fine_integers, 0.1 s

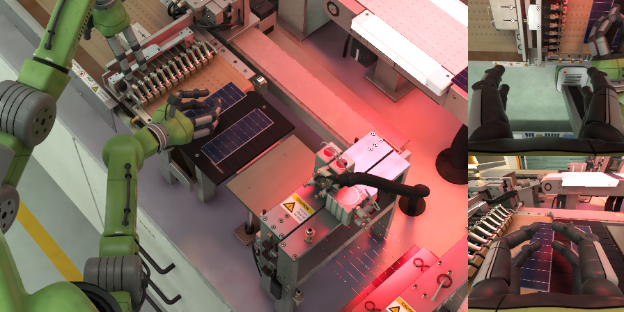R 629 236 235, 95 13 -29, 14 -99 1, 16, tips 18 -16 146, 18 16 146, -18 16 147, -18 -16 147. L 517 397 357, 0 0 -100, 0 -100 0, 126, tips 18 74 147, 18 -74 147, -18 -74 147, -18 74 147. Camera 34 -581 1592, 34 42 -84, 76 -65 -2
62857,23580,23479,-24613,-1744,-18205,1600,1838,-1598,14626,1842,1602,14647,-1842,1633,14704,-1842,-1625,14680,51738,39712,35716,-31413,14,8,12610,1842,7400,14657,1842,-7409,14653,-1842,-7409,14653,-1842,7408,14654

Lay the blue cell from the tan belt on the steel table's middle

62924,24217,23512,-24716,-1821,-17958,1611,1838,-1543,14622,1842,1550,14641,-1842,1632,14672,-1842,-1598,14670,51710,39676,35736,-31405,15,-6,12610,1842,7400,14657,1842,-7409,14653,-1842,-7409,14653,-1842,7408,14654
